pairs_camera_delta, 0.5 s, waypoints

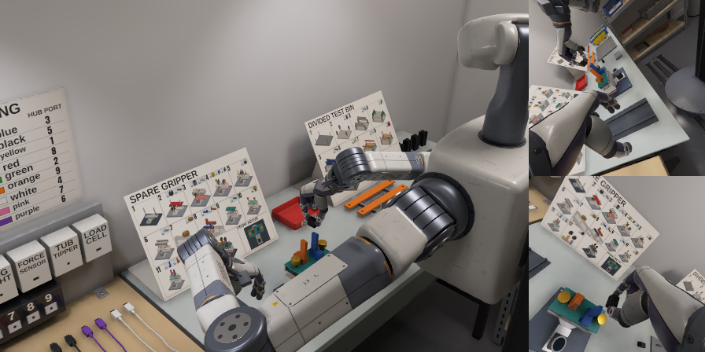R 127 113 1530, 0 87 50, -70 -36 62, 9, tips 15 29 124, 15 61 126, 7 45 63, -10 42 56, -22 41 51. L -46 284 1297, 0 87 50, -66 37 -65, 67, tips 15 -6 124, 24 -88 126, 7 -88 126, -10 -40 66, -22 -39 59. Base. Camera 1059, 0 -87 -50

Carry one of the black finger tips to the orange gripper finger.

R: position x=-24 y=+28 z=-47 rotation rx=+0.0 ry=+2.0 rz=+0.6 grip=-9 thumb thumb_x=+5 thumb_y=+35 thumb_z=-15 index index_x=+7 index_y=-33 index_z=-17 middle middle_x=+0 middle_y=+0 middle_z=+0 ring ring_x=+0 ring_y=+0 ring_z=+0 little little_x=+1 little_y=+0 little_z=+0 | L: position x=+0 y=+0 z=+0 grip=+1 thumb thumb_x=+0 thumb_y=+0 thumb_z=+0 index index_x=+0 index_y=+0 index_z=+0 middle middle_x=+0 middle_y=+0 middle_z=+0 ring ring_x=+0 ring_y=+0 ring_z=+0 little little_x=+0 little_y=+0 little_z=+0
